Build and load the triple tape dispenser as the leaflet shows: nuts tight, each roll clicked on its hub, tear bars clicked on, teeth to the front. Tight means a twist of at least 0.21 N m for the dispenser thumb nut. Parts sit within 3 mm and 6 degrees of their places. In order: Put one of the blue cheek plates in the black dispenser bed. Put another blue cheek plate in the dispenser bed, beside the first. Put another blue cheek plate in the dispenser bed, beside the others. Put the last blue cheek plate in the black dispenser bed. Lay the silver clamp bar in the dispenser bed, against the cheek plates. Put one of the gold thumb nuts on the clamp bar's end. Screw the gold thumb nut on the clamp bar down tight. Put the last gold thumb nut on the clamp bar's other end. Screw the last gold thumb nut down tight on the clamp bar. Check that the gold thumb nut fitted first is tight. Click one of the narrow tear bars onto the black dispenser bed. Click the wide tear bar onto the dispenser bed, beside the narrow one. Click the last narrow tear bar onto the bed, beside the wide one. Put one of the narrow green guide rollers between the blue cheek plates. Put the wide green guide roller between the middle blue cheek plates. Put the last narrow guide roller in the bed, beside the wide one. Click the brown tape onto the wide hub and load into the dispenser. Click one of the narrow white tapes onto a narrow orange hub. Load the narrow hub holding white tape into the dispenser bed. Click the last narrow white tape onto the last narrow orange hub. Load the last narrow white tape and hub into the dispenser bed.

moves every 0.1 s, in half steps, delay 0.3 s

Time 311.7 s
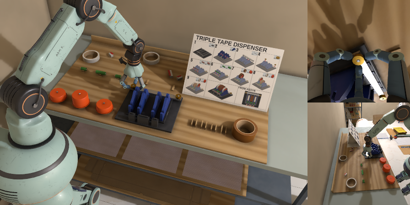C543 R483746540499600499596501528034t500475632i521512632m479512632e443618499

R499500502502392501500
R499500502500388500500
R499500502500390500500
R500500500502404501500
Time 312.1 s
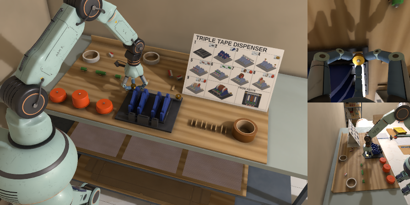C543 R483746540499600500572501570034t500475632i521512632m478512632e443618499

R500500500500444500500
hold
hold
Rt500503500i498499500m502499500
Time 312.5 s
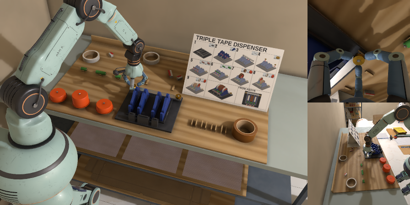C543 R482746540499600500506500600034t500475632i521512632m478512632e443618499

Rt500506500i496498500m504498500
hold
Rt500504500i496498500m504498500
Rt500498500i496498500m504498500
R500500500i501500500m504498500
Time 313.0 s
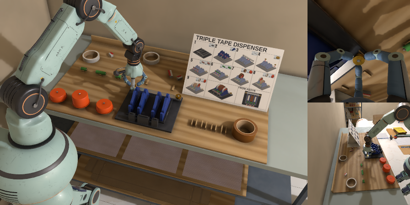C543 R482746540500600499503501600031t500477633i520511632m479512632e443618499

Ri501500500m504498500
R501500498500532500500t500503499i496498498m503498498
R501500498500578500500t500507497i491495495m507496495
R501500498500604500500t500510495i486492492m511493492
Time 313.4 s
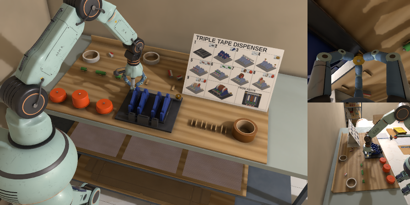C543 R482746540500600499503501600025t500478633i518510633m483510633e443618499

R501500498500610500500t500509495i487493492m511492492
R501500498500612500500
R501500498498608499500m510493492
R501498498498576499500
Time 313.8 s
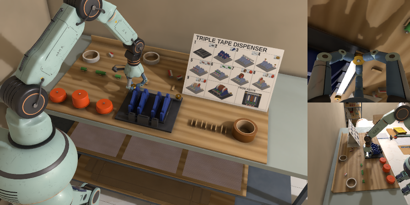C543 R483746540499600499549501587022t500480632i517509632m485510632e443618499

R501498498500534500500t500508496i489494493m509494493
Rt500503498i495497497m504497497
Rt500499500i501500500m499500500
R500500500t500497500i502501500m498501500
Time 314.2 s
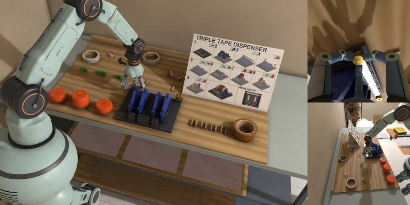C543 R483746540499600499595501531022t500480632i516509632m485510632e443618499

Rt500495500i504503500m496502500
R500500500t500495500i504503500m494503500
Rt500497500i504503500m494503500
Rm496501500
R500500500500498500500i501501500
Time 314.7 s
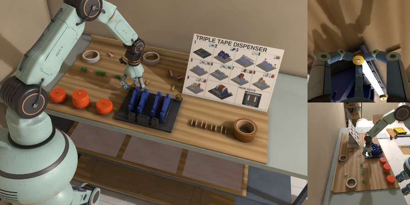C543 R483746539499600499596501528027t500477632i519510632m484511632e443618499

R500500500500466500500t500501500
R500500500500422500500
R499500502502396501500
R499500502502392501500
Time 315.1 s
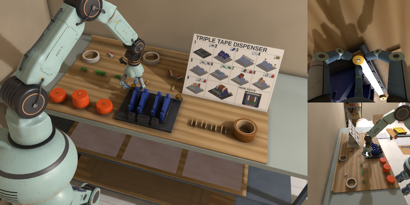C543 R483746539499600499596501528036t500474632i522513633m478513632e443618499

R499500502500390500500
R499500502500390500500
R500500500502424501500
R500500500500468500500
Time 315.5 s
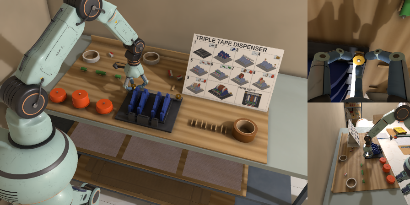C543 R483746540499600500556501583035t500475632i522513633m478512632e443618499

hold
R500500500500500500500
hold
Rt500502500i498499500m502499500
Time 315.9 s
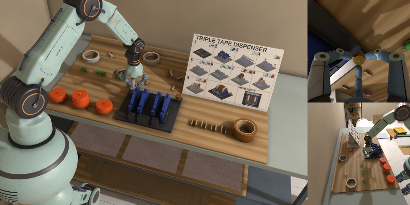C543 R482746540499600500503501600035t500475632i522513633m478512632e443618499

Rt500505500i496497500m504498500
hold
Rt500504500i496497500m504498500
Rt500498500i496498500m504498500
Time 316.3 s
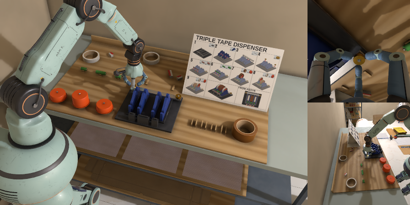C543 R482746540499600500503500600035t500475632i522513633m478512632e443618499

Ri500500499
Rm504498501
R500500500500532500500t500501500i499499499m500499500
R500502500500578500500t500505498i493496497m505497497
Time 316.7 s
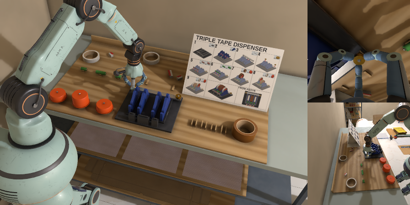C543 R482746540499600500503501600026t500479633i519511633m483510632e443618499

R500502500500604500500t500508496i488494494m509495493
R501500498498610499500t500509495i486493492m512493491
R501500498498612499500
R501500498500608500500
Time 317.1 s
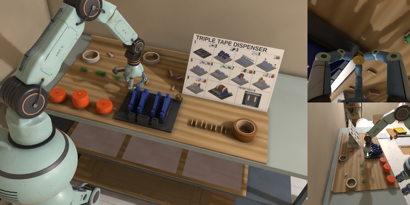C543 R482746540499600500531500595025t500478632i519510632m485509633e443618499

R501500498500578500500
R500500500500532500500t500507496i489495493m509493493
Rt500503498i495498497m504497497
Rt500499500i501500500m499500500
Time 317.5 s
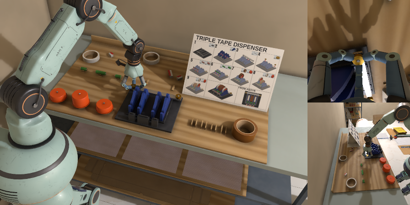C543 R483746540499600500591501541022t500480632i517509632m486509632e443618499

Rt500497500i502501500m498501500
Rt500496500i504502500m496502500
R500500500t500496500
Rt500498500i503502500m497502500
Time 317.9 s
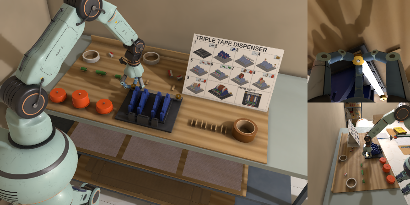C543 R483746540499600500596501528024t500479632i518509632m485510632e443618499

Rm496502500
Rt500500501i501502501
hold
R500500500500498500500m498500501
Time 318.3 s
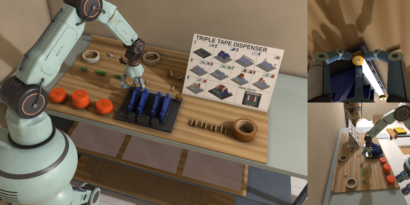C543 R483746540499600500596501528031t500475632i521511632m482512632e443618499

R500500500500466500500
R499498502500422500500
R499498502500398500500
R499498502502390501500
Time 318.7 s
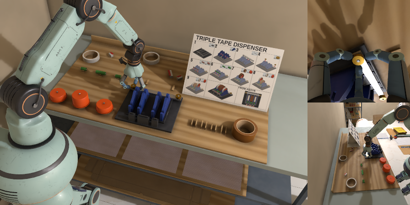C543 R483746540499600500595501532034t500475633i521513633m479513632e443618499

R497500501502390501500
R498500499500390500500
R500500500500424500500
R500500500500466500500
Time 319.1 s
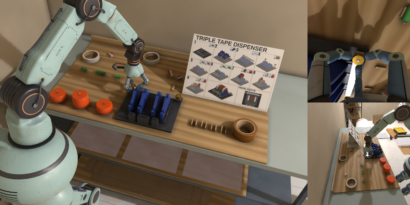C543 R482746540499600500546500589035t500475633i521513633m478512633e443618499

hold
hold
Rt500503500i498499500m502499500
Rt500506500i496497500m505498500
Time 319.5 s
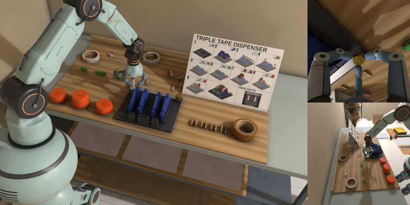C543 R482746540499600500503500600035t500475633i521513633m478512633e443618499

hold
Rt500504500i496497500m505497500
Rt500498500i496498500m505497500
Ri499500500m505497500
Rt500502498i497498498m503498498
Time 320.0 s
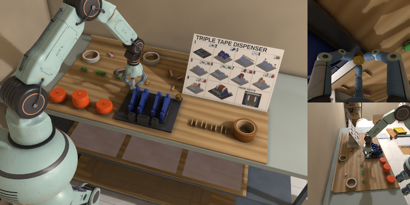C543 R482746540499600500503500600026t500479633i518510633m482511633e443618499

R500502500t500507496i492496494m508496494
R500502500500502500500t500509496i489494493m510495492
R500500500500534500500t500506497i491495495m508495494
R500500500500578500500
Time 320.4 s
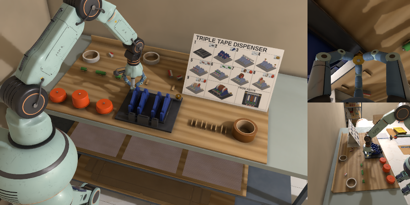C543 R482746540499600500503500600024t500479632i517509633m484509633e442618499

R502500501500602500500i491495495m508495494
R502500501498608499500t500507496i490495493m510495493
R501500498498612499500t500508496i488494493m511494493
R501500498500608500500t500509495i488494492m511494492
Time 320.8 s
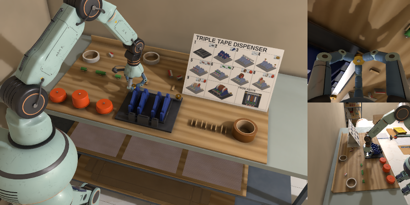C543 R482746540499600500540501591022t500480632i517509632m485508632e443618499

R500500500500578500500
R502500501500534500500t500508496i489495493m510495493
Rt500503498i495497497m505498497
Rt500499500i501500500m500501500
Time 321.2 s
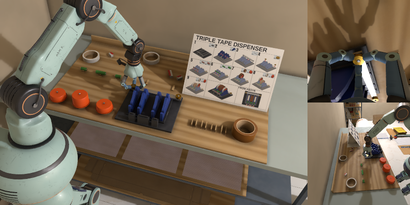C543 R483746540499600499594501535022t500480632i517509632m485508632e443618499

Rt500497500i502501500m498501500
Rt500496500i504503500m496502500
Rt500496500m496502500
Ri503502500m497502500
Rt500499500m497502500
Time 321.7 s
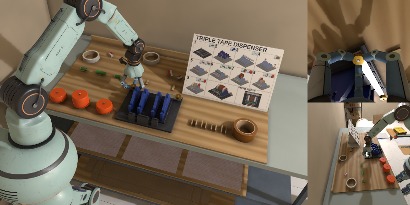C543 R483746540499600500596501528025t500478632i518509632m484509632e443618499

Ri501501500m498502500
hold
hold
R500500500500468500500
R500500500500422500500
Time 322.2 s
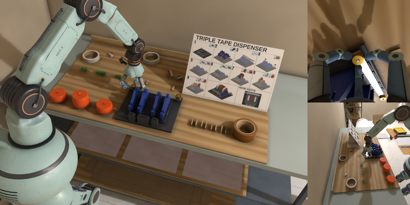C543 R483746540499600500596501528034t500474632i521512632m479512632e443618499

R499500502500396500500
R499500502502390501500
R498500499502388501500
R498500499502390501500
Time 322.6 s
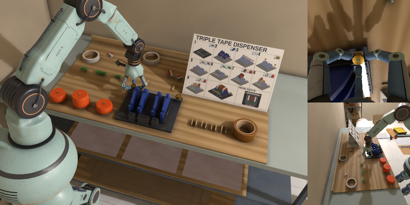C543 R483746540499600499579501562035t500474632i522512632m478512632e443618499

R500500500500424500500
R500500500500466500500
hold
R500500500
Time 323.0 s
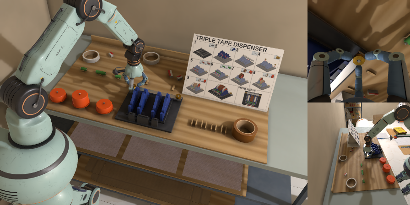C543 R482746540499600500510500599035t500474632i522512632m478512632e443618499

Rt500503500i498499500m502499500
Rt500506500i496498500m504498500
hold
Ri496498500m504498500
R500500500500502500500t500498500i501500500m504497500
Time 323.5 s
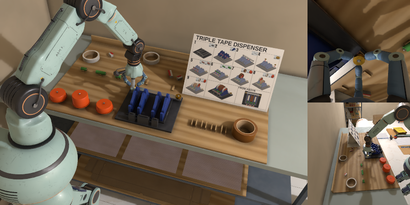C543 R482746540499600500503500600033t500476632i521512632m479512632e443618499

R502500501500534500500m504497500
R502500501498578499500m504497500
R501502498498602499500t500502499i496498498m503498498
R499502497500610500500t500507497i491495495m507496494
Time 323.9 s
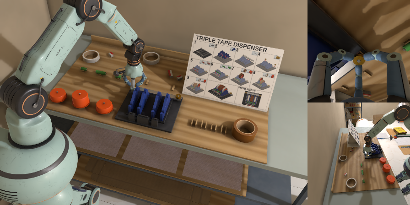C543 R482746540499600500507500600026t500478632i519511633m484510633e443618499

R499500497500612500500t500510495i487493492m511493491
R500498500498608499500
R500498500498576499500
R500498500500532500500
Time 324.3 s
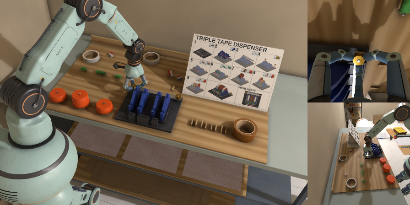C543 R483747540499600500574501567023t500479632i518510631m486509632e443618499

Rt500506497i491495495m508496495
Rt500505498i493496497m507497496
Rt500505497i493496496
hold
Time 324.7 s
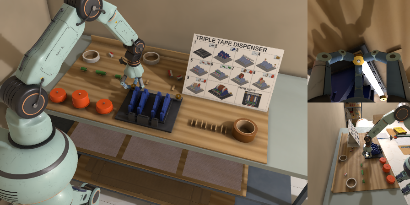C543 R483747539499600499596501528022t500480632i517510631m486508631e443618499

Rt500505497i493496496m506497496
Rt500502499i497498498m503499498
Rt500499500i501500500m499500500
Rt500497500i502501500m498501500
Rt500496500i504502500m496502500
Rt500496500i504502500
Ri502501500
R500500500t500499500i501501500m496503500
hold
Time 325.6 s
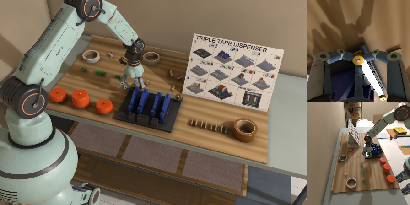C543 R483746540499600499596501528027t500477632i519511632m483509632e443618499

R500500500500468500500
R500500500502422501500
R499500502502396501500i501500500
R499500502500390500500
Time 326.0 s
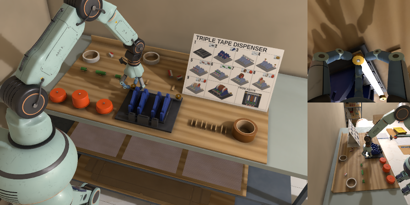C543 R483746540499600499596501528034t500474632i521512632m479512632e443618499

R499500502500388500500
R499500502502392501500
R500500500502424501500
R500500500500470500500
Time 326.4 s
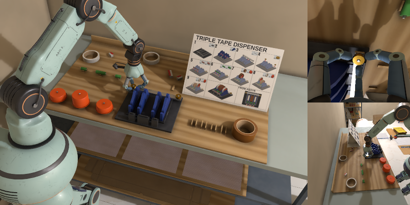C543 R483746540499600499555501583035t500474632i522512632m478513632e443618499

hold
hold
R500500500500500500500
Rt500505500i496498500m504498500
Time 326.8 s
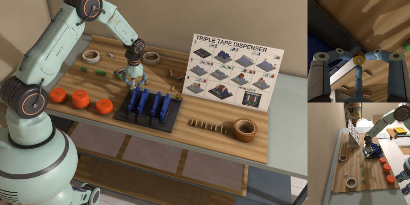C543 R482746540499600500503500600035t500474632i522512632m478513632e443618499

hold
Rm504498500
Rt500503500i496498500m504498500
Rt500498500i500500501m504498500
Rm504497500
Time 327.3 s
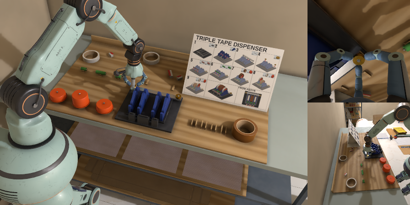C543 R482746540499600500503501600030t500478632i520511632m480512632e443618499

R500500500500514500500m504497500
R501500498500556500500t500501500i498499499m501499499
R501500498498594499500t500506498i493496496m505497496
R501500498498608499500t500509496i488493493m509494493
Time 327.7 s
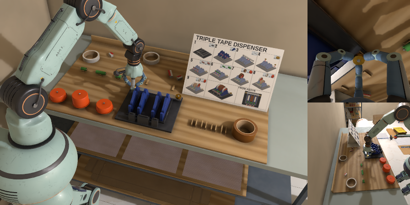C543 R482746540499600500503500600026t500477632i519511633m484509633e443618499

R500500500500608500500t500509495i488493492m511492491
R501500498500612500500
R500500500500598500500i490494493
R500500500500554500500
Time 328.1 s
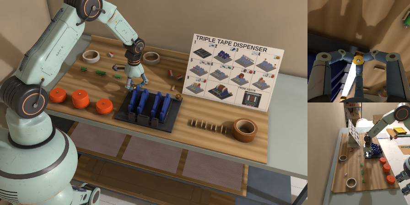C543 R483746540499600499558501581022t500479632i516510632m486510632e443618499

R500500500500518500500t500505497i493496496m507495495
Rt500501499i498499499m502499499
Rt500498500i501501500m499501500
Rt500496500i503502500m497502500
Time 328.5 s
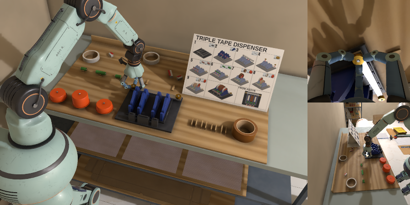C543 R483747540499600500596501529022t500479632i516510632m486509632e443618499

Rt500495500i504502500m496502500
Rt500497500
Rt500499500i503501500m495502500
hold
